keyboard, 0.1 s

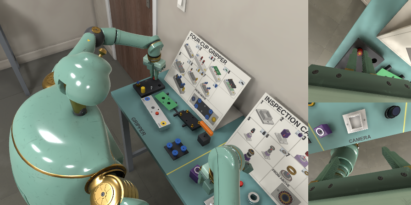R 184 832 373, -1 100 0, 50 0 -87, 110. L 1 988 1109, 1 100 1, 83 0 -56, 14. Base. Camera 1828, 0 73 68, 100 0 0

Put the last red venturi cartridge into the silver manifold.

L> d1 r5 x14
